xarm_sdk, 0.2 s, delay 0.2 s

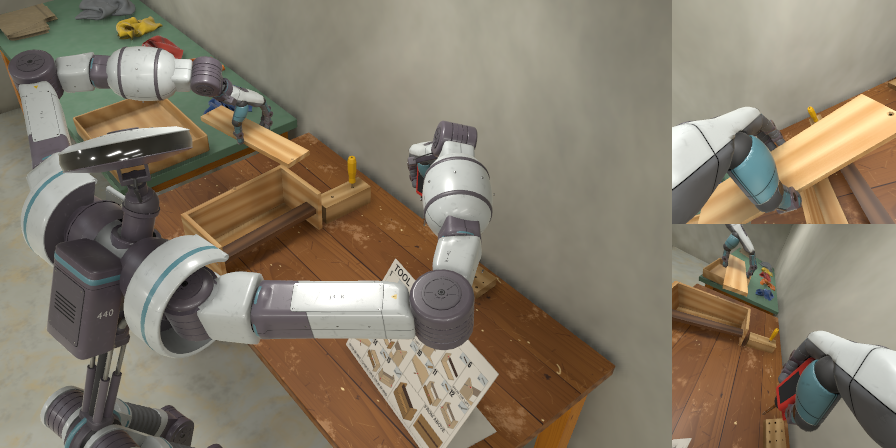R 747 -278 422, 3 2 -100, 57 82 3, 32, tips -1 31 149, 29 78 153, 8 89 155. L 689 287 384, 0 -2 -100, -100 5 0, 78, tips 21 -10 153, 29 -108 154, 6 -108 154. Base. Camera -428 -1016 1500, 57 50 -66, 65 -76 -1
right.set_servo_cartesian([746.9, -277.9, 422.4, 178.0, 0.6, 145.0])
right.set_gripper_position(226)
right.move_thumb(-1.3, 31.2, 149.2)
right.move_index(28.5, 77.9, 153.0)
right.move_middle(7.8, 88.7, 154.9)
left.set_servo_cartesian([689.1, 287.3, 383.6, -179.9, -1.1, -92.6])
left.set_gripper_position(557)
left.move_thumb(21.1, -9.6, 153.4)
left.move_index(28.6, -107.8, 154.4)
left.move_middle(6.0, -108.2, 154.4)
base.move(0.0, 0.0, 0.0)

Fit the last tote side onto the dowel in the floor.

right.set_servo_cartesian([746.7, -277.5, 423.6, 178.0, 0.7, 145.0])
right.set_gripper_position(120)
right.move_thumb(17.5, 76.0, 134.4)
right.move_index(29.5, 54.4, 143.9)
right.move_middle(7.5, 68.2, 147.6)
left.set_servo_cartesian([677.2, 292.9, 360.8, -180.0, -0.6, -74.8])
left.set_gripper_position(452)
left.move_thumb(24.3, -62.6, 140.5)
left.move_index(28.1, -71.7, 148.6)
left.move_middle(7.0, -88.2, 151.3)
base.move(0.0, 0.1, 0.0)
